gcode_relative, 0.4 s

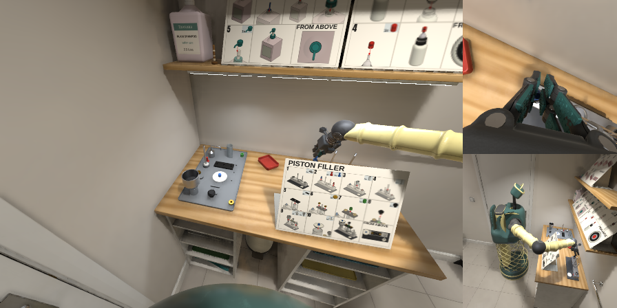R 841 -461 125, 50 -2 -87, -4 -100 0, 10. Base. Camera 137 1 642, 79 2 -61, 3 -100 0

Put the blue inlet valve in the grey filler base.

G91 G1 X-0.7 Y-2.1 Z-1.4 A0.0 B0.0 C0.0 S0.0
